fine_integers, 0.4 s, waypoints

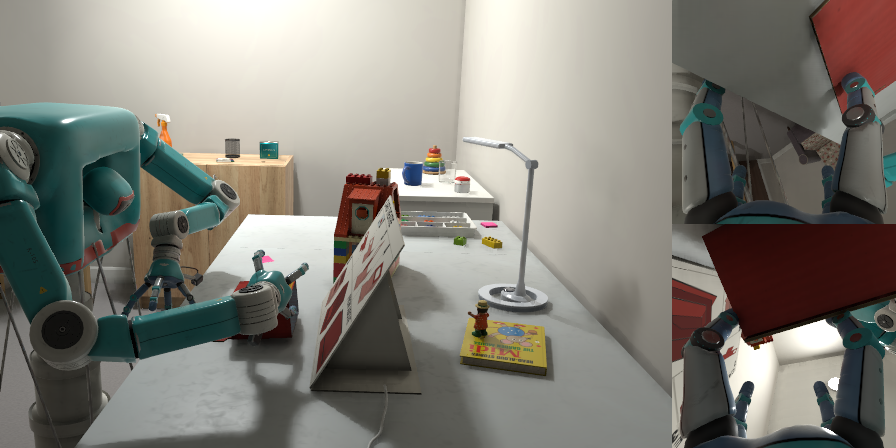R 485 -93 126, 4 99 -11, -51 11 85, 113, tips 0 -64 123, 63 0 123, 0 63 123, -63 0 123. L 222 -12 9, 5 -59 -80, 100 8 1, 126, tips 0 79 120, 78 0 120, 0 -79 120, -79 0 120. Base. Camera 645 -1297 538, -4 97 -23, 100 4 2
48494,-9255,12576,-5157,20275,17996,11306,0,-6367,12336,6327,0,12322,0,6279,12321,-6293,0,12314,22238,-1173,903,17743,19089,-5766,12610,0,7891,11976,7814,0,12008,0,-7851,11978,-7866,0,11981,0,0,0

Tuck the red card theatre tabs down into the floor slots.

48361,-9246,12636,-5230,20213,17944,11241,0,-6269,12365,6335,0,12302,0,6312,12314,-6347,0,12305,21685,-1109,-2,17850,19542,-6331,12610,0,5794,12675,7783,0,12008,0,-7810,12037,-7841,0,12039,-21,0,1
